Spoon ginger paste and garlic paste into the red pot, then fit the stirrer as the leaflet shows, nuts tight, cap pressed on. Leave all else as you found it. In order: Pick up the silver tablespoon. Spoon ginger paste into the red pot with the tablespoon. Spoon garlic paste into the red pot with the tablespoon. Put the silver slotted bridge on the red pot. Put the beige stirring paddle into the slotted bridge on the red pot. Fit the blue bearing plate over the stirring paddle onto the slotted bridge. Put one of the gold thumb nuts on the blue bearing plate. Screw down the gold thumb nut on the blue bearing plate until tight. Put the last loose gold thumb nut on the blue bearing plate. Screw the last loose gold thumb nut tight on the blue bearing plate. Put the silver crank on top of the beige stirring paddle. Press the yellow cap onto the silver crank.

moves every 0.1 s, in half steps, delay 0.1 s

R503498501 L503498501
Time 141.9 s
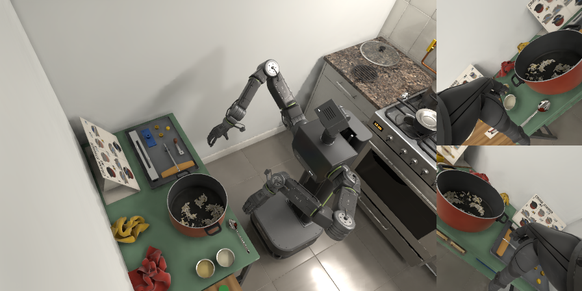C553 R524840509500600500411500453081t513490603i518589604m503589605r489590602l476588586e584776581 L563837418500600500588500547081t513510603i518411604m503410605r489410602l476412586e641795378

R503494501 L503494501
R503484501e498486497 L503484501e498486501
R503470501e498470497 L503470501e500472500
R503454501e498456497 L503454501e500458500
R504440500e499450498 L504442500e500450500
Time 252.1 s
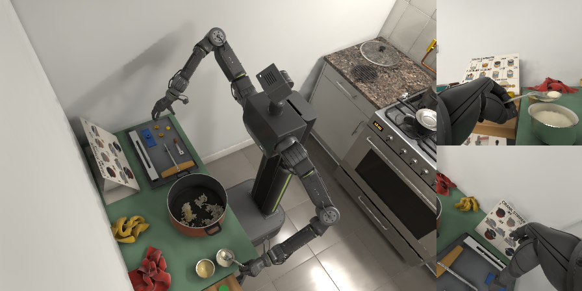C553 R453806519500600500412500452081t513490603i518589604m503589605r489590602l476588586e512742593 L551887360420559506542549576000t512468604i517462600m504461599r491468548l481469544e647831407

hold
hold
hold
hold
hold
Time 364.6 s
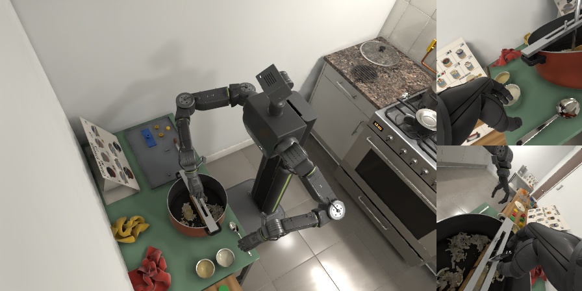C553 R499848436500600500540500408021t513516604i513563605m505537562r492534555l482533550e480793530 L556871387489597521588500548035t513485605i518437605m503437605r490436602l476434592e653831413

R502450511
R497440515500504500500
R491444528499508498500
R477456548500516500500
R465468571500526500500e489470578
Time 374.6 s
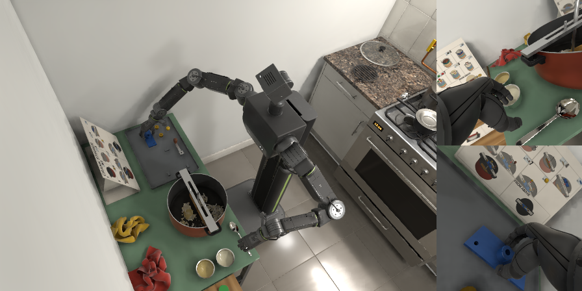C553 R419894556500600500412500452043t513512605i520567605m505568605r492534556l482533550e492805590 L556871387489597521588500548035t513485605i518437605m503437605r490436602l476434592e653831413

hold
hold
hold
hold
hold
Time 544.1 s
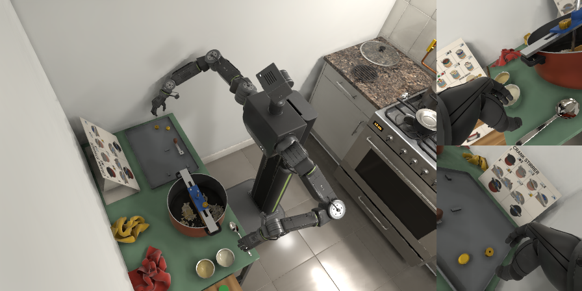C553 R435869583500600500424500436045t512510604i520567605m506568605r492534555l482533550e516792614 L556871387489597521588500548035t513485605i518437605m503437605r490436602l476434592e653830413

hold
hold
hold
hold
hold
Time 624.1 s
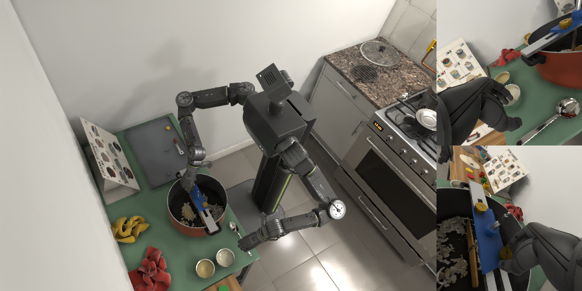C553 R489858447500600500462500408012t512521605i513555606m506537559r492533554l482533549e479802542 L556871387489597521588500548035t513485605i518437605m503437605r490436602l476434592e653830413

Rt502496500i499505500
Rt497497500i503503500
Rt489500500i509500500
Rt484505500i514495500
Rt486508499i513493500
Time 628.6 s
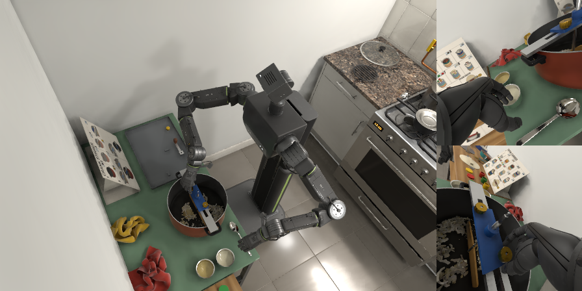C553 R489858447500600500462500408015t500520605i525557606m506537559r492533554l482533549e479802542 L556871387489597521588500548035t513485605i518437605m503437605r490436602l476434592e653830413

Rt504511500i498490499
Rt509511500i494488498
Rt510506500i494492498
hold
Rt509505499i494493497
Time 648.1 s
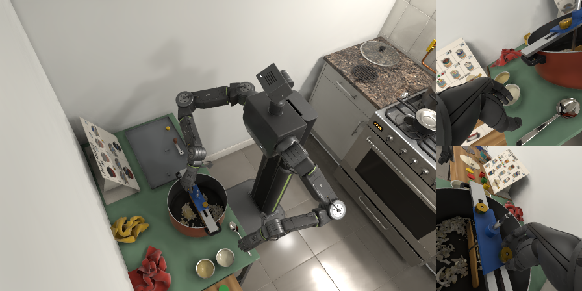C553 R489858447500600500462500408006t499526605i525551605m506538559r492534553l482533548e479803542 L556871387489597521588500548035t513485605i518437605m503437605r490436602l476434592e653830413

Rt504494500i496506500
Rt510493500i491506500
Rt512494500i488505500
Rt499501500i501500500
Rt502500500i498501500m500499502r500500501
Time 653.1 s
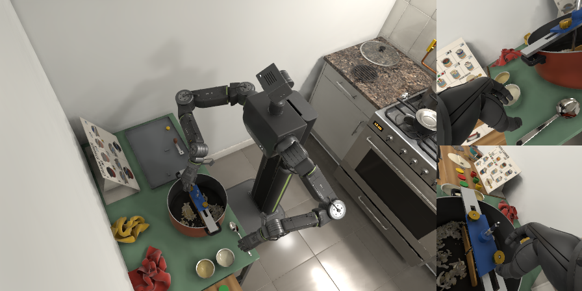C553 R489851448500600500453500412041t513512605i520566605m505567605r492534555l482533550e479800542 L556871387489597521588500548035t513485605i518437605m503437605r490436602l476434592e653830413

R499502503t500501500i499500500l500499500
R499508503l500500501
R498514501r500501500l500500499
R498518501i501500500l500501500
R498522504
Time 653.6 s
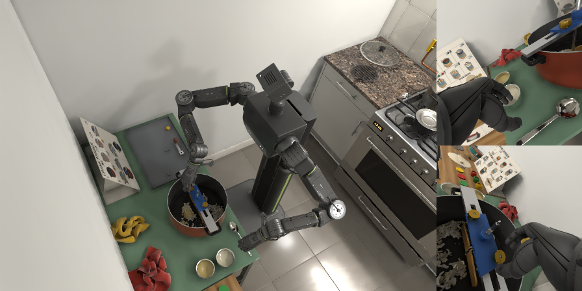C553 R489852448500600500453500412040t513513605i519566605m505566605r492534556l482533550e479800541 L556871387489597521588500548035t513485605i518437605m503437605r490436602l476434592e653830413

R499524505
R499524505
R499522503501500502500l500499500
R499518503
hold
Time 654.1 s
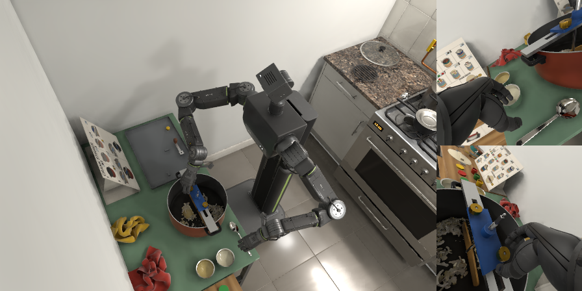C553 R489857448500600500453500412040t513513605i520566605m505566605r492534556l482533550e479803542 L556871387489597521588500548035t513485605i518437605m503437605r490436602l476434592e653830413

hold
hold
R501498502
hold
hold
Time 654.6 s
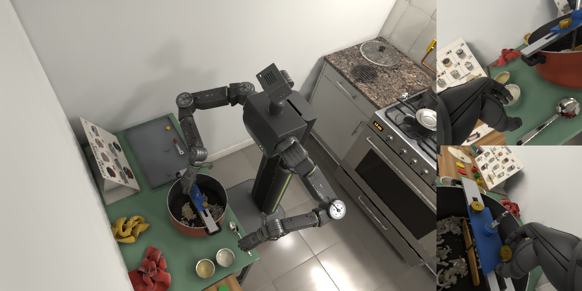C553 R489858448500600501453500412040t513513605i520566605m505566605r492534556l482532550e479804541 L556871387489597521588500548035t513485605i518437605m503437605r490436602l476434592e653830413

hold
hold
hold
hold
hold
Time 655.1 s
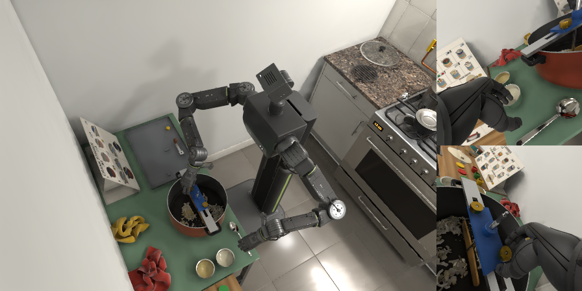C553 R489858448500600501453500412040t513513605i520566605m505566605r492534556l482532550e479804541 L556871387489597521588500548035t513485605i518437605m503437605r490436602l476434592e653830413

hold
hold
hold
hold
hold
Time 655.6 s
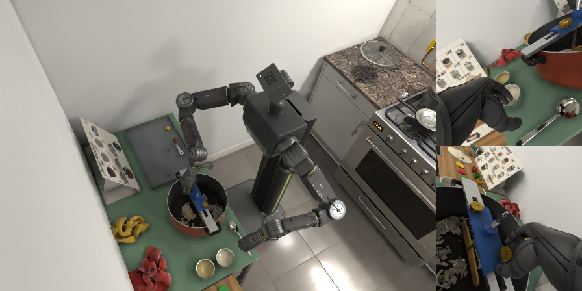C553 R489858448500600501453500412040t513513605i520566605m505566605r492534556l482532550e479804541 L556871387489597521588500548035t513485605i518437605m503437605r490436602l476434592e653830413

hold
hold
hold
hold
hold
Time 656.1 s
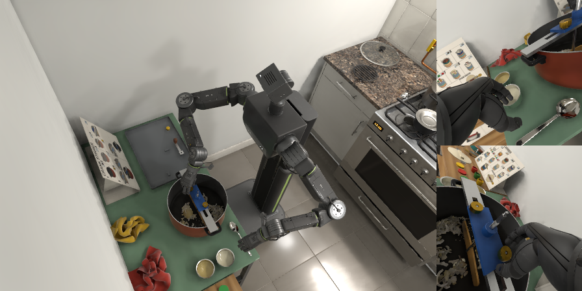C553 R489858448500600501453500412040t513513605i520566605m505566605r492534556l482532550e479804541 L556871387489597521588500548035t513485605i518437605m503437605r490436602l476434592e653830413

hold
hold
hold
hold
hold
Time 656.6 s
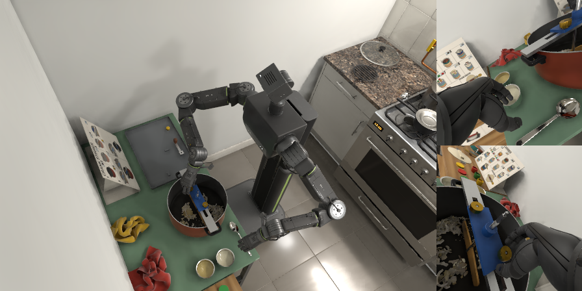C553 R489858448500600501453500412040t513513605i520566605m505566605r492534556l482532550e479804541 L556871387489597521588500548035t513485605i518437605m503437605r490436602l476434592e653830413

hold
hold
hold
hold
hold
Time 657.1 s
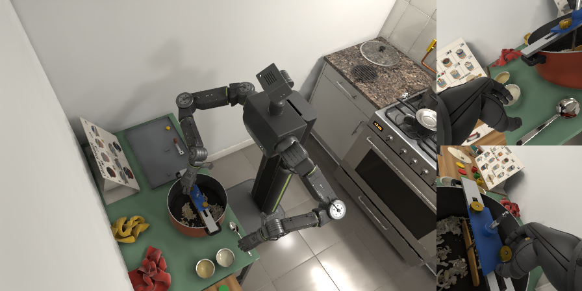C553 R489858448500600501453500412040t513513605i520566605m505566605r492534556l482532550e479804541 L556871387489597521588500548035t513485605i518437605m503437605r490436602l476434592e653830413

hold
hold
hold
hold
R504498502
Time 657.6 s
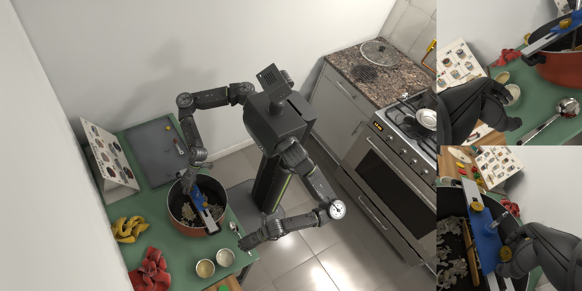C553 R489858448500600501453500412040t513513605i520566605m505566605r492534556l482532550e479804541 L556871387489597521588500548035t513485605i518437605m503437605r490436602l476434592e653830413

R506498503
hold
hold
hold
R501500502
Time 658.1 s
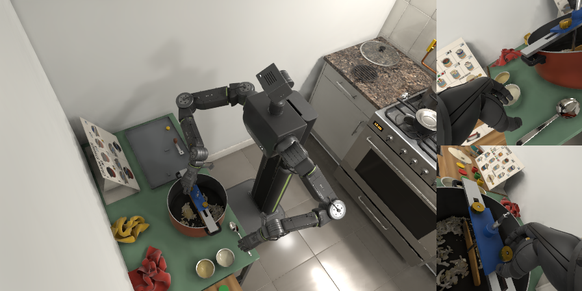C553 R489858448500600501453500412040t513513605i520566605m505566605r492534556l482532550e479804541 L556871387489597521588500548035t513485605i518437605m503437605r490436602l476434592e653830413

hold
hold
hold
hold
hold
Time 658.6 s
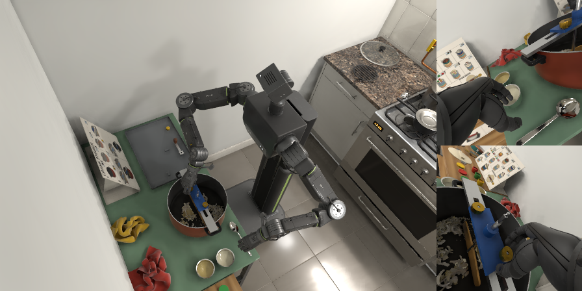C553 R489858448500600501453500412040t513513605i520566605m505566605r492534556l482532550e480804541 L556871387489597521588500548035t513485605i518437605m503437605r490436602l476434592e653830413

hold
Rt500503500i500496500m500497500
Rt500505500i500495500m500495500
Ri500495500m500495500
Rt500504500i500495500m500495500
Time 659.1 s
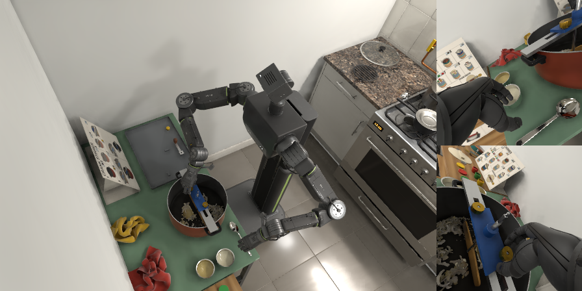C553 R489858448500600501453500412033t513516605i520562605m505562605r492534556l482532550e480804541 L556871387489597521588500548035t513485605i518437605m503437605r490436602l476434592e653830413

Rt500504500i500495500m500495500
Rt500504500i500495500m500495500
Rt500504500i500495500m500495500
Rt500505500i500495500m500499500
Rt500501500i499499500
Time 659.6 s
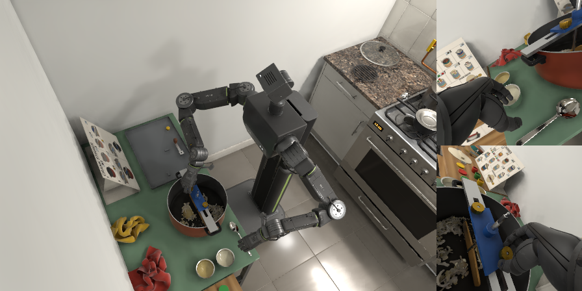C553 R489858448500600501453500412022t513521605i521556606m505556606r492534556l482532550e479804541 L556871387489597521588500548035t513485605i518437605m503437605r490436602l476434592e653830413

Rt500510497i499495498m500495498r500500499l500501499
Rt501518494i498491497m500490496r500500497l501500498
hold
Rl501500498
Rr500500498l500500498
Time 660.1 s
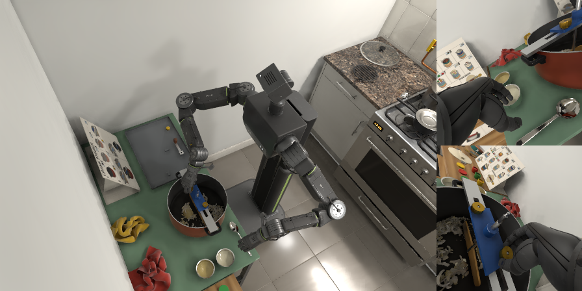C553 R489858448500600501453500412019t513523604i520555605m505556605r492534553l483533548e479804541 L556871387489597521588500548035t513485605i518437605m503437605r490436602l476434592e653830413

Ri499491497r500500498
Rr500500498l500500498
hold
Rr500500498l500501498
hold
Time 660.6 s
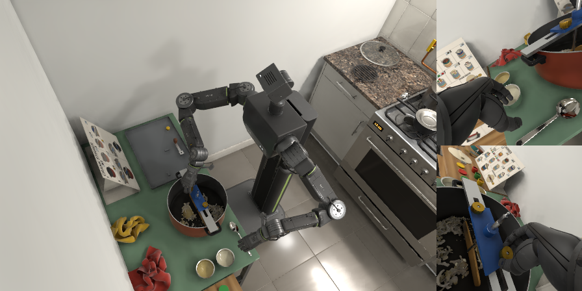C553 R489858448500600501453500412019t513523604i521555605m505556605r492534551l482533546e479804541 L556871387489597521588500548035t513485605i518437605m503437605r490436602l476434592e653830413

hold
Rt502516495r500501498l500501498
hold
R502498503500506500500
R502496503500514500500
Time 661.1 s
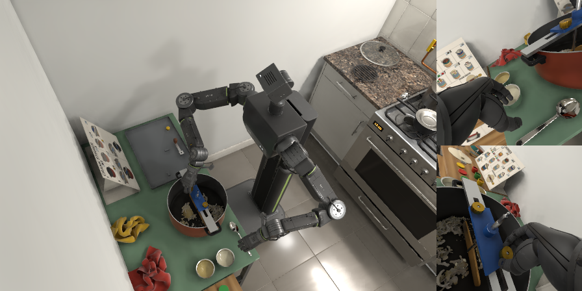C553 R489858448500600501453500412019t513523604i521555605m505555605r492535548l482534543e479804541 L556871387489597521588500548035t513485605i518437605m503437605r490436602l476434592e653830413

R502496503500522500500r499501499l500501500e502500487
R502496503500526500500e503500485
R502496503500528500500
R501496502500528500500t503517495i498491498m499490497
R501496502500528500500t504520493i498490497m499489496e502498480
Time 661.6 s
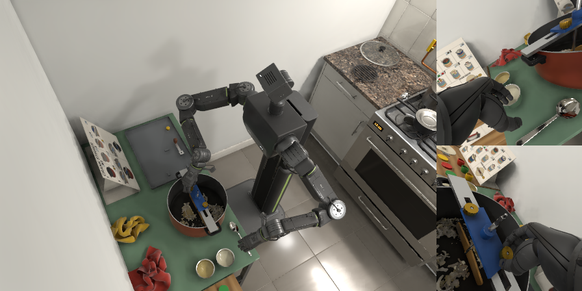C553 R489858448500600501440501420019t511523604i521554605m506556605r491536547l482535543e480805539 L556871387489597521588500548035t513485605i518437605m503437605r490436602l476434592e653829413

R501496502500528500500t506522492i497489497m499487495e499484478
R499496503500528500500t506523492e497472474
R499496503500526500500t507523492i498488496e498466473
R500496504500528500500e498464473
R500498504500528500500e501464469
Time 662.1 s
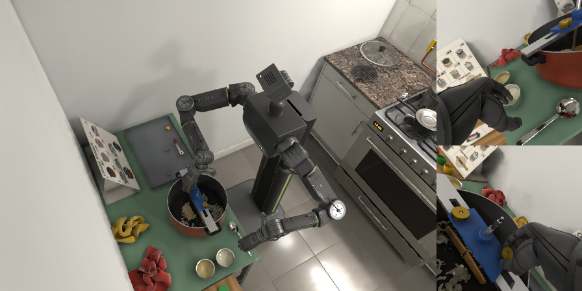C553 R489858447500600501425501434019t511523604i521554605m505556605r491536547l482535543e480802534 L556871387489597521588500548035t513485605i518437605m503437605r490436602l476434592e653830413

R502498503500524500500e501470474
R502498503500518500500e503478477
R502498503500512500500e503484485
R502498503500510500500t509523491i497489496e502486487
R502498503500510500500e502488487
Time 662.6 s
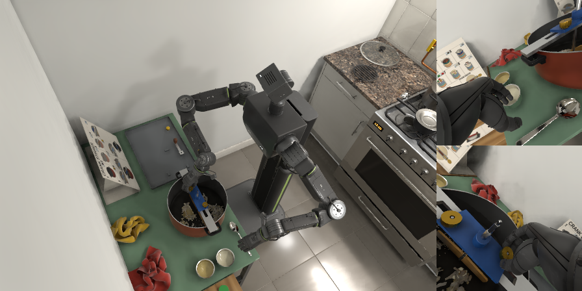C553 R489858447501600500417501445018t510524604i521553605m505556605r491536547l482535543e480796529 L556871387489597521588500548035t513485605i518437605m503437605r490436602l476434592e653829413

R502498503500510500500e502488487
hold
hold
Rt510523491
R502496503500502500500
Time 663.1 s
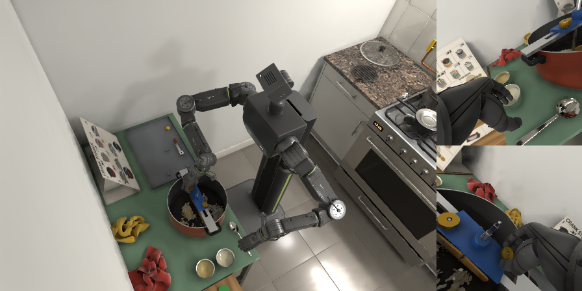C553 R489858447501600500414501449018t510524604i521554605m505556605r491536547l482535543e480794527 L556871387489597521588500548035t513485605i518437605m503437605r490436602l476434592e653830413

hold
hold
hold
hold
Rt510523491i497488496m500487494
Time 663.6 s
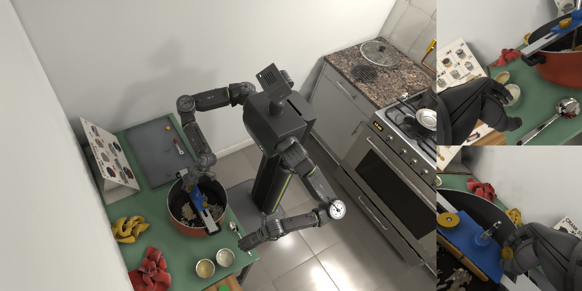C553 R489858448500600500414501449018t511524604i521554605m505556605r491536547l482535543e480794527 L556871387489597521588500548035t513485605i518437605m503437605r490436602l476434592e653830413

hold
hold
hold
hold
hold
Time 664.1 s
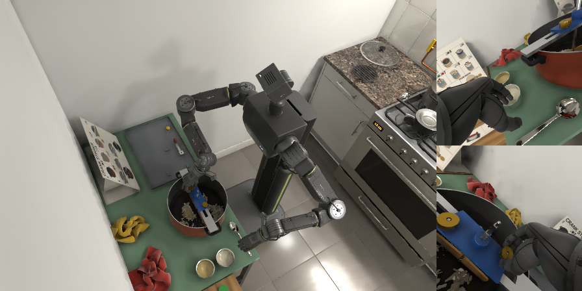C553 R489858448500600500414501449019t512524604i521554605m506556605r491536547l482535543e480794527 L556871387489597521588500548035t513485605i518437605m503437605r490436602l476434592e653830413

Rt511523491
hold
hold
Rt507518494i497490497m499490496
R500498504t496505499i499497499m500497499
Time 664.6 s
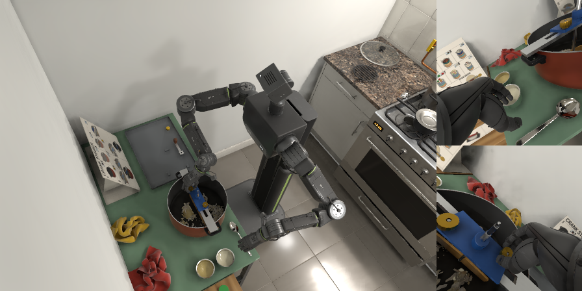C553 R489858447501600500414501449017t520525604i520553605m506556605r491536547l482535543e480794527 L556871387489597521588500548035t513485605i518437605m503437605r490436602l476434592e653830413

Rt493498500i501501500m500501500
Rt494497500i501502500m501501500
Rt495497500i500502500m500501500
Rt497497500i500503500m500502500
Rt499494500i500506500m500505500r500499501l500499501
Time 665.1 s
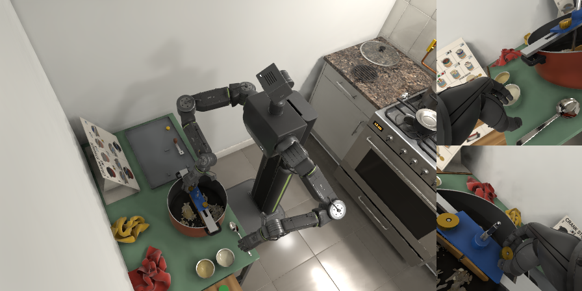C553 R489858448501600500414501449024t513521604i521557605m506558606r491536547l482535543e480794527 L557871387489597521588500548035t513485605i518437605m503437605r490436602l476434592e653830413

Rt500493500i499509499m500507499r500498503l500500502
Rt500495500i499506500m500505500r500499505l500499503
Rm500502500l501498505
R501498502500496500500r500500502
R499498503500472500500r500500502l500500502e495480515
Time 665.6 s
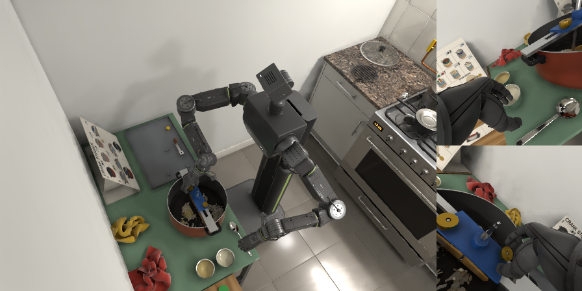C553 R489858448501600500414501449037t512515604i520565605m506565605r491534552l482533547e480794527 L556871387489597521588500548035t513485605i518437605m503437605r490436602l476434592e653830413

R499500503500444500500l500500502e489474534
R500500504500422500500r500500502e487474546
R500498504498418501500e488476548
R500496504498440501500r500500502
hold
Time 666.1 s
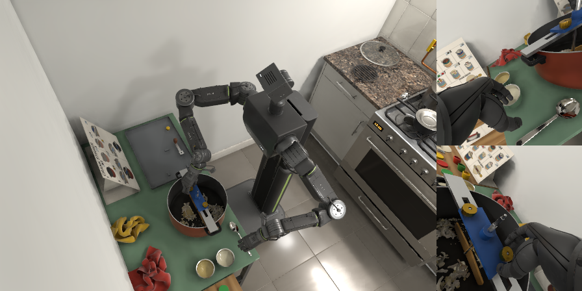C553 R489858448500600501443501418038t512514604i520565605m506564605r491534554l482533550e479790533 L556871387489597521588500548035t513485605i518437605m503437605r490436602l476434592e653829413

R501498502499488498500
hold
hold
hold
hold
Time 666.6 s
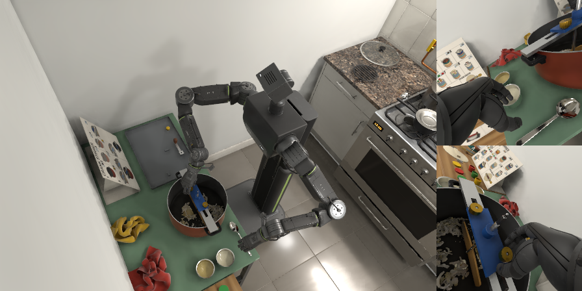C553 R489858447500600501450501413038t512514604i520565605m506564605r491534555l482533550e478788536 L556871387489597521588500548035t513485605i518437605m503437605r490436602l476434592e653829413

hold
hold
hold
hold
hold
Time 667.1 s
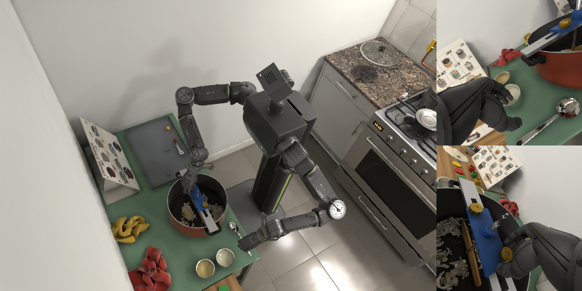C553 R489858447500600501450501413038t512514604i520565605m506564605r491534555l482533550e478788536 L556871387489597521588500548035t513485605i518437605m503437605r490436602l476434592e653829413

hold
Rt500505500i500495500m500495500
hold
Ri500495500m500495500
Rt500504500i500495500m500494500
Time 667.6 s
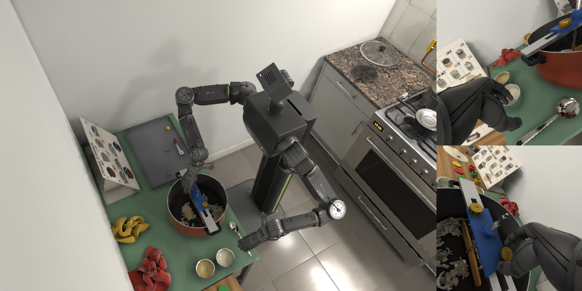C553 R489858448500600501450501413029t512518604i520560605m506560605r491534555l482533550e478788536 L556871387489597521588500548035t513485605i518437605m503437605r490436602l476434592e653829413

Ri500495500m500494500
Rt500503500i500495500m500494500
Rt500501500i500494500m500499499
Rt500504499i499497499m499496498
Rt501516496i499493498m499491497r500500498l500500499
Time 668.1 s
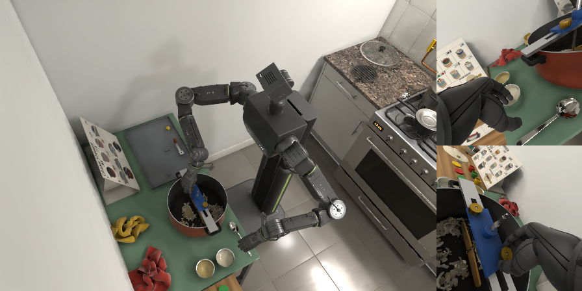C553 R489858447500600500450501413023t512520605i521555606m506556606r491534555l482533550e478788536 L556871387489597521588500548035t513485605i518437605m503437605r490436602l476434592e653829413

Rt502522493i498491496m499489495l501500498
Rt502520494m500489496r500500497
Rt502520494i498490497m500488496l501500498
Rr500500498l500500498
Rr500500498l500500498
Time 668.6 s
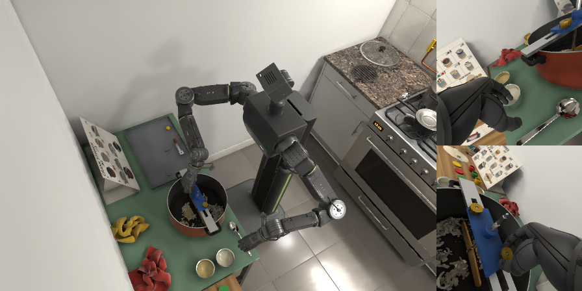C553 R489858447500600501450501413020t512522604i520554605m506555606r491534552l483533548e478788536 L556871387489597521588500548035t513485605i518437605m503437605r490436602l476434592e653829413

Rm499488495r500500498l500500498
hold
Rr500500498l500501498
hold
hold
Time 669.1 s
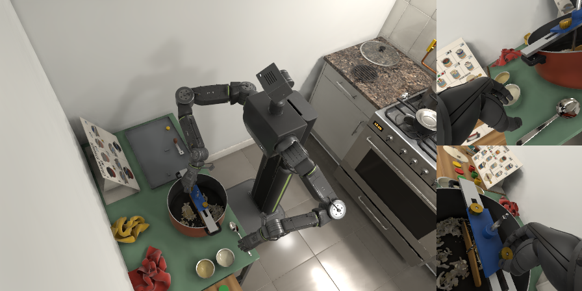C553 R489858447500600500450501413020t512522604i520554605m505555606r491534550l482534545e478788536 L557871387489597521588500548035t513485605i518437605m503437605r490436602l476434592e653829413

R500500504500508500500r500501498l500501498
R500500504500516500500
R500500504500524500500t502522493i498489497
R500500504500526500500t502524491i498488496m500486494r500501499
R500500504500526500500t502522492i498489496m500487494
